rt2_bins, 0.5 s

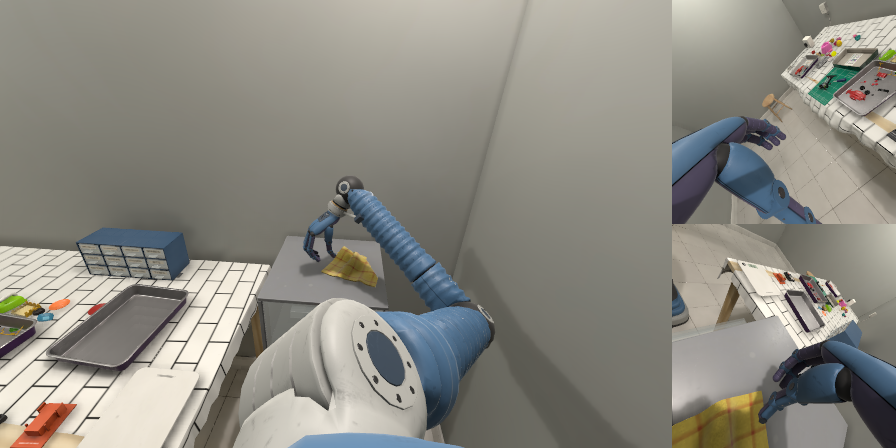R 87 -870 198, -10 -4 -99, 95 31 -11, 38, tips 15 15 144, 23 68 142, 6 67 142, -10 68 137. L 752 -114 439, 0 0 -100, -100 0 0, 116, tips 15 27 139, 23 -111 142, 6 -111 142, -10 -112 137. Camera 14 -98 697, 5 -90 -44, -100 -7 3

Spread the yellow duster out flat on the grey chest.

0 127 128 102 128 127 131 172 128 128 128 128 128 128 128 128 128 128 128 128 128 128 128 128 128 128 0 128 128 128 128 128 128 128 128 128 128 128 128
